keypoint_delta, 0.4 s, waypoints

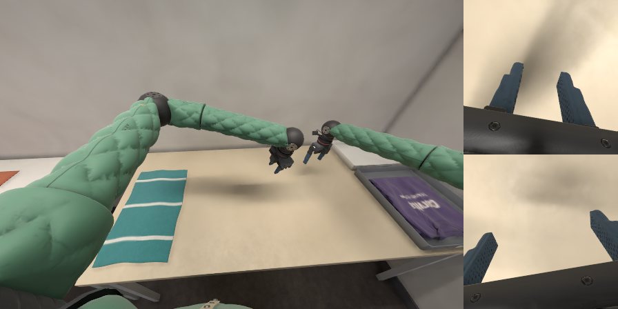R 475 624 664, -12 99 -2, 91 11 39, 108. L 204 543 525, -9 97 23, 37 25 -90, 40. Base. Camera 745, 0 66 75, 100 0 0

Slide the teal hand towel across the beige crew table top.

R501500500 L500500500501500499501500499 B459603557
